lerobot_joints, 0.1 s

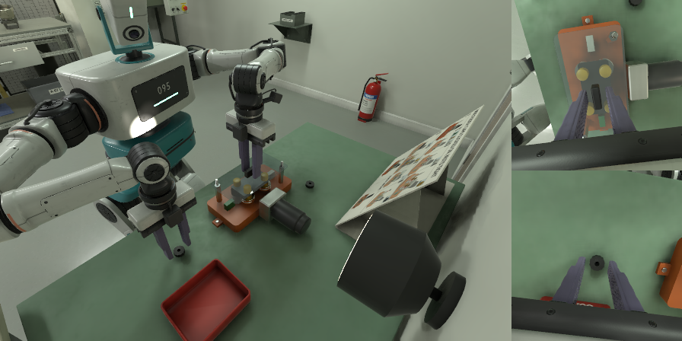R joints 90 67 -88 128 -89 92 -103, 352 -268 33, 0 0 -100, 29 96 0, 40. L joints 99 10 -86 90 -81 96 154, 424 -13 112, 0 0 -100, 96 -28 0, 32. Torso joints 239. Base. Camera 692 -508 575, -35 69 -64, 89 45 -1
{"right_j1.pos": 89.9, "right_j2.pos": 67.3, "right_j3.pos": -88.0, "right_j4.pos": 127.9, "right_j5.pos": -88.8, "right_j6.pos": 91.7, "right_j7.pos": -102.7, "right_grip.pos": 31, "left_j1.pos": 99.4, "left_j2.pos": 10.2, "left_j3.pos": -85.5, "left_j4.pos": 89.5, "left_j5.pos": -80.7, "left_j6.pos": 96.4, "left_j7.pos": 153.6, "left_grip.pos": 25, "t1.pos": 238.9, "forward.pos": 0.0, "left.pos": 0.0, "turn_left.pos": 0.0}

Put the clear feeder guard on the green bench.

{"right_j1.pos": 92.8, "right_j2.pos": 66.9, "right_j3.pos": -85.4, "right_j4.pos": 127.4, "right_j5.pos": -84.7, "right_j6.pos": 95.3, "right_j7.pos": -102.5, "right_grip.pos": 31, "left_j1.pos": 99.3, "left_j2.pos": 10.2, "left_j3.pos": -85.6, "left_j4.pos": 89.6, "left_j5.pos": -80.8, "left_j6.pos": 96.3, "left_j7.pos": 153.6, "left_grip.pos": 25, "t1.pos": 238.9, "forward.pos": 0.0, "left.pos": 0.0, "turn_left.pos": 0.0}
